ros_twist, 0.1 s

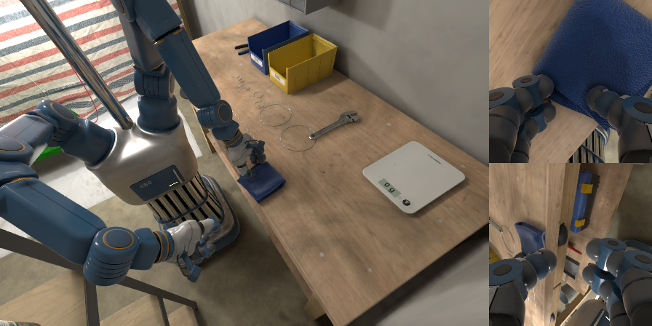R 581 116 104, -8 64 -76, 9 -76 -65, 25, tips 0 -25 116, 15 23 117, -15 23 118. L 409 326 36, 29 26 -92, 66 -75 0, 30, tips 0 27 115, 15 -25 117, -15 -26 117. Camera 825 170 642, -58 18 -80, 47 87 -14

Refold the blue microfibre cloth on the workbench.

right_twist: {linear: {x: 0.000, y: 0.000, z: 0.000}, angular: {x: 0.00, y: 0.00, z: 0.00}}
right_gripper: {position: 0.026}
right_thumb: {thumb_x: 0.000, thumb_y: 0.000, thumb_z: 0.000}
right_index: {index_x: 0.000, index_y: 0.000, index_z: 0.000}
right_middle: {middle_x: 0.000, middle_y: 0.000, middle_z: 0.000}
left_twist: {linear: {x: -0.034, y: -0.051, z: -0.001}, angular: {x: 0.00, y: 0.00, z: 0.00}}
left_gripper: {position: 0.030}
left_thumb: {thumb_x: 0.000, thumb_y: 0.000, thumb_z: 0.000}
left_index: {index_x: 0.000, index_y: 0.000, index_z: 0.000}
left_middle: {middle_x: 0.000, middle_y: 0.000, middle_z: 0.000}
